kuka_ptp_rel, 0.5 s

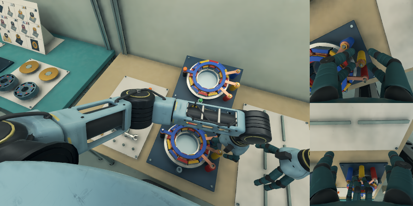R joints 81 86 -106 123 -93 60 36, 351 -291 987, 0 26 -97, -100 1 0, 112, tips 19 -66 132, 19 66 131, -19 66 131, -19 -66 131. L joints 57 -12 -83 74 51 -91 148, 369 -159 972, 7 -3 -100, -42 -91 0, 26, tips 19 21 131, 19 -21 131, -19 -21 131, -19 21 131. Torso joints 843. Base. Camera 119 24 1531, 51 21 -83, 38 -93 0

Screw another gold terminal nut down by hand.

L: PTP_REL {A1 0.05, A2 -0.08, A3 0.08, A4 -0.19, A5 0.01, A6 0.00, A7 -0.12}
L: GRIP(15.3)
L: SET_thumb({thumb_x 0.0, thumb_y -5.0, thumb_z 0.0})
L: SET_index({index_x 0.0, index_y 4.4, index_z 0.1})
L: SET_middle({middle_x 0.0, middle_y 5.2, middle_z 0.6})
L: SET_ring({ring_x 0.0, ring_y -4.9, ring_z -0.1})
